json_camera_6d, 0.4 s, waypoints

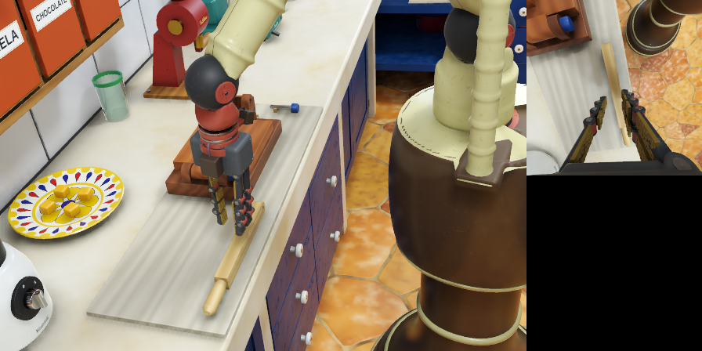R -56 73 1129, 8 77 63, 89 23 -39, 31. Camera 800, -11 -81 -58
{"arm": {"position": [-0.056, 0.073, 1.129], "rotation": [0.441, -0.597, 0.670, 0.894, 0.226, -0.387], "gripper": 0.031}}

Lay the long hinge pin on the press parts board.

{"arm": {"position": [-0.062, 0.027, 1.147], "rotation": [0.765, -0.521, 0.378, 0.641, 0.563, -0.521], "gripper": 0.031}}
